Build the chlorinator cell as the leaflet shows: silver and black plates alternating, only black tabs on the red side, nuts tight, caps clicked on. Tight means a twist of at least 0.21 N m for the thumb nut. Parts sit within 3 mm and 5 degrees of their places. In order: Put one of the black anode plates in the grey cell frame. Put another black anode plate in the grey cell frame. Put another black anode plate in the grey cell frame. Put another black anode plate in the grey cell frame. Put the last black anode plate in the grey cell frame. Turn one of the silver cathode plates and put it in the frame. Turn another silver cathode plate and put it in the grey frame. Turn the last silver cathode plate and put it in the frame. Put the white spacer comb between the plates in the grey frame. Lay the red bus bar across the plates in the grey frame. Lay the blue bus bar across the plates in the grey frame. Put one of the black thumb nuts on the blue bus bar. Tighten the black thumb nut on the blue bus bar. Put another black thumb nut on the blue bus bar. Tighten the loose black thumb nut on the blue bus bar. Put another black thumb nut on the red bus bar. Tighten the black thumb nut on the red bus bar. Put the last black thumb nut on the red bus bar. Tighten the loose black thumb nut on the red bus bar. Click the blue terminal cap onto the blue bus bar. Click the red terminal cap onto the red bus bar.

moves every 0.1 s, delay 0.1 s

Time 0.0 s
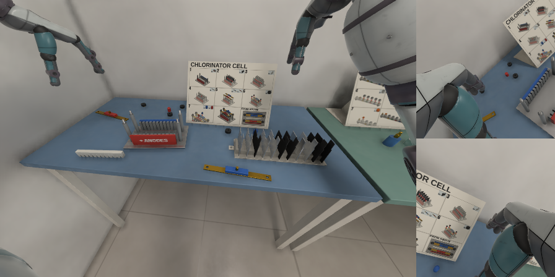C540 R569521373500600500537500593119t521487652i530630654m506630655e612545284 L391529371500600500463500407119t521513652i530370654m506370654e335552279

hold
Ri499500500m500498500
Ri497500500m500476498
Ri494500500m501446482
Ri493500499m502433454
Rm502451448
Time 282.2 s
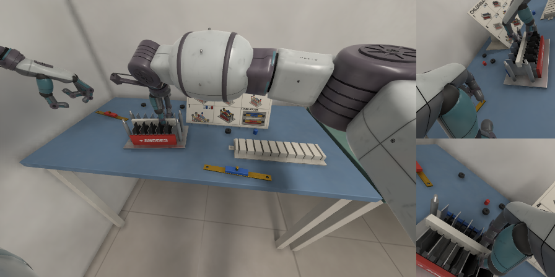C540 R452574372497600493495507600009t522542653i530571654m506571655e563517305 L370558373501600500427501431025t524473633i525410635m509445593e329556261

Rt500499500i500501500m500501500
hold
R500501500t500500499i500501499m500501499
Rt500499500i500502500m500502500
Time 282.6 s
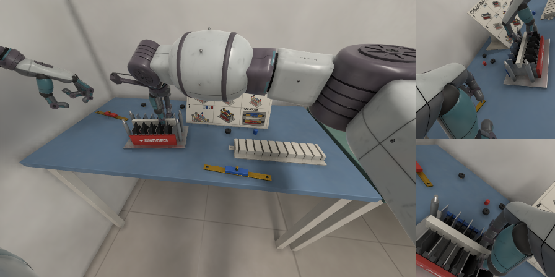C540 R452574372497600493495507600012t521540654i530573655m506572655e563517305 L370558373501600500427501431025t524473633i525410635m509445593e329556261

Rt500496500i500506500m500506500
Rt500495500i500507500m500508500
Rt500497500i500507500m500508500
Ri500505500m501506500
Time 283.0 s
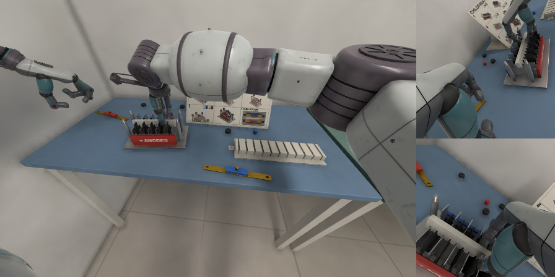C540 R452574372497600493495507600020t521537654i530577654m506577654e563517305 L370558373501600500427501431025t524473633i525410635m509445593e329556261

Rt500501500
hold
Rt500502500i500499501m500498501
Rt500505499i500499500m500499500
Rt501510497i500496499m500498499
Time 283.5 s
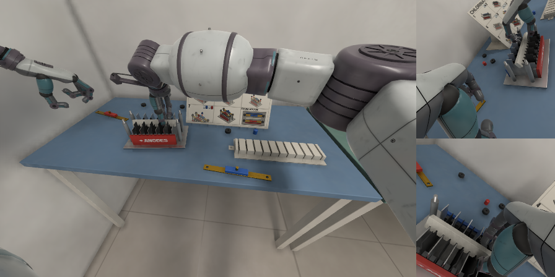C540 R452574372497600493495507600025t521536654i530581654m506582654e563517305 L370558373501600500427501431025t524473633i525410635m509445593e329556261

R499499500t501511497i500494498m500497498
R499496500t500497501i500499501m500498501
R500492500i500503501m500501501
R500488500t500498500i500501500m500501500
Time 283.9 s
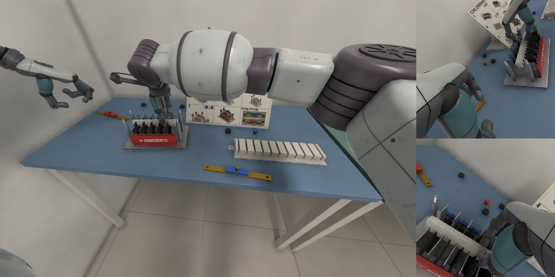C540 R452573372497600492495507600014t522544652i530577654m506579654e563517305 L370558373501600500427501431025t524473633i525410635m509445593e329556261

R501487500t500497500m500499500
R500488500i500499500
R500503500
hold
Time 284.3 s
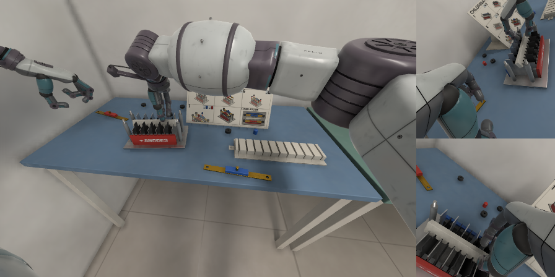C540 R452569372497600493495507600020t521539653i530578654m506579655e563515305 L370558373501600500427501431025t524473633i525410635m509445593e329556261

hold
hold
hold
R500500500502500500500t500498500i500502500m500502500
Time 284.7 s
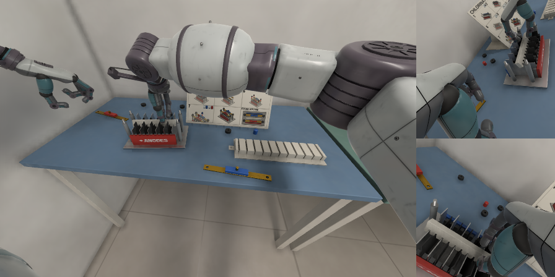C540 R452570372497600492495507600020t521538653i530578654m506578655e563516305 L370558373501600500427501431025t524473633i525410635m509445593e329556261

R500501500504501500500
R501501499505501499500i500502500m500502500
R501500499505501499500
hold
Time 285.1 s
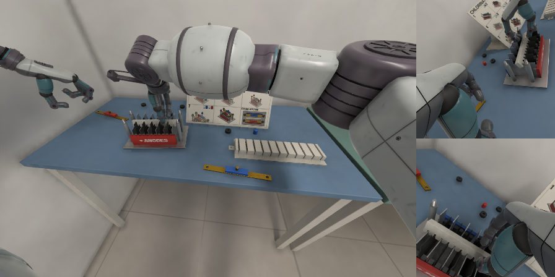C540 R452571372498600497496503600024t521536653i530580654m506580655e563515305 L370558373501600500427501431025t524473633i525410635m509445593e329556261

hold
hold
hold
hold
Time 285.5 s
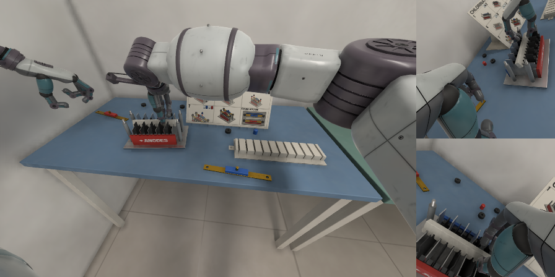C540 R453571372498600500496500600025t521536653i530580654m506581655e564515305 L370558373501600500427501431025t524473633i525410635m509445593e329556261

hold
R500501500
R500502500
R500503500
R500503500
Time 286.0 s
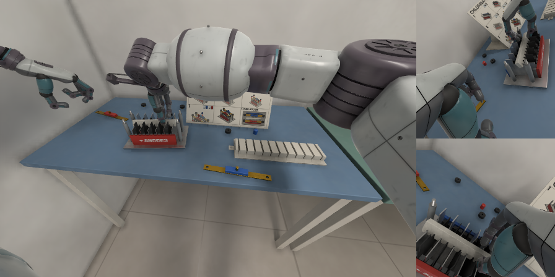C540 R453571372498600500496500600025t521536653i530580654m506581655e564515305 L370558373501600500427501431025t524473633i525410635m509445593e329556261

R500503500
R500503500
R500503500
R500503500
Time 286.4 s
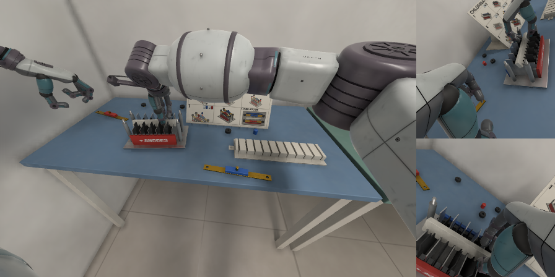C540 R453572372498600499496500600025t521536653i530580654m506581655e564516305 L370558373501600500427501431025t524473633i525410635m509445593e329556261

R500503500
R501503500e501498500
R501503500 Le500500500
R500502500
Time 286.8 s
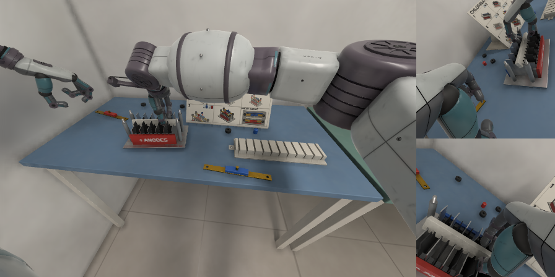C540 R453572372498600500496500600025t521536653i530580654m506581655e564515305 L370557373501600501427501431025t524473633i525410635m509445593e329555261

R499500500
hold
hold
hold
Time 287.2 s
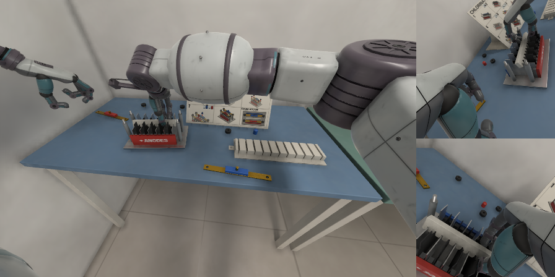C540 R453574372498600500496500600024t521536653i530580654m506580654e564515305 L370558373501600500427501431025t524473633i525410635m509445593e329556261

Rt500503500i500497500m500497500
Rt500504500i500496500m500495500
Rt500504500i500496500m500495500
Rt500504500i500495500m500495500
Ri500495500m500495500
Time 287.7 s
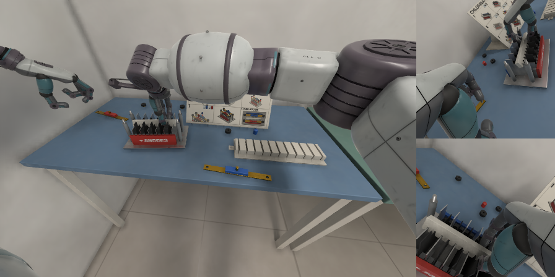C540 R453574372498600500496500600017t521539653i530577654m506576655e564515305 L370558373501600500427501431025t524473633i525410635m509445593e329556261

Rt500503500i500495500m500495500
Rt500501499i500499499m500500499
Rt500504499i500499499m500500499
hold
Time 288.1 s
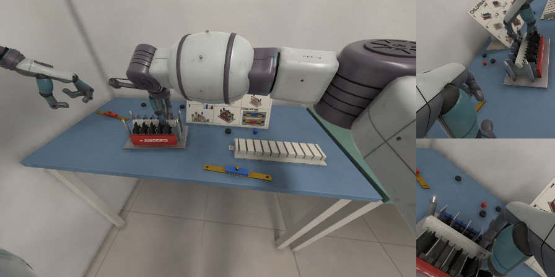C540 R453574373498600500496500600013t521540653i530574655m506573655e564515305 L370558373501600500427501431025t524473633i525410635m509445593e329556261

Rt500505499i500497499m500498499
hold
hold
Rm500498500
